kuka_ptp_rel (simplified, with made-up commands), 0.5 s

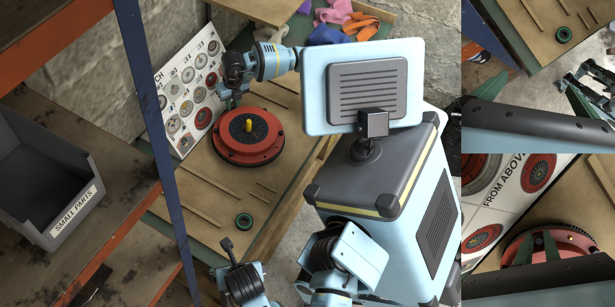R joints 130 19 -90 64 -85 94 -103, 642 -136 71, 0 0 -100, -53 -85 0, 21. L joints 149 115 -79 138 119 -93 -16, 289 398 154, 33 -35 -88, -72 -70 0, 110. Torso joints 302. Base. Camera 89 724 1237, 31 -48 -82, -84 -55 0

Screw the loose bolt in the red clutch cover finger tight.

R: PTP_REL {A1 -0.52, A2 -0.61, A3 1.06, A4 -0.74, A5 -0.67, A6 0.54, A7 -29.52}
